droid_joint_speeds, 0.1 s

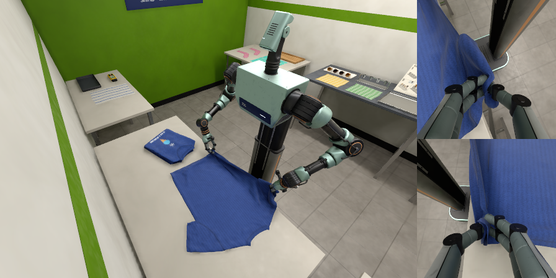R joints -35 30 108 58 -71 -7, 210 -248 862, -5 50 -87, 100 10 0, 0, tips 0 -4 145, 12 5 148, -12 4 146. L joints -52 32 122 44 -71 -16, 108 252 882, -16 -35 -92, -91 42 0, 0, tips 0 7 146, 12 -6 148, -12 -6 147. Torso joints 889. Base. Camera 828 562 1895, -43 -61 -67, -81 59 0

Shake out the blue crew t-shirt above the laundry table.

[0.00, 0.00, 0.00, 0.00, 0.00, 0.00, 1.00, 0.000, 0.000, 0.000, 0.000, 0.000, 0.000, 0.000, 0.000, 0.000, 0.00, 0.00, 0.00, 0.00, 0.00, 0.00, 1.00, 0.000, 0.000, 0.000, 0.000, 0.000, 0.000, 0.000, 0.000, 0.000, 0.000, 0.000, 0.000, 0.00]
